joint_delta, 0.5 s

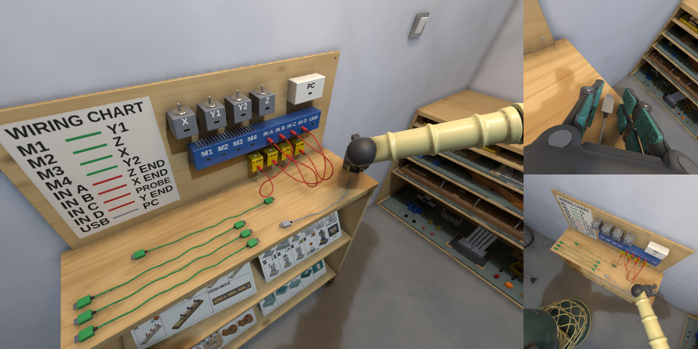R joints 123 72 35 116 41 76 111, 688 -603 834, 40 -59 -70, -82 -57 1, 34. Torso joints 583. Camera 277 96 1387, 64 -42 -64, -55 -84 1

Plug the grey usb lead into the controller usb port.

R447457469534303607636500
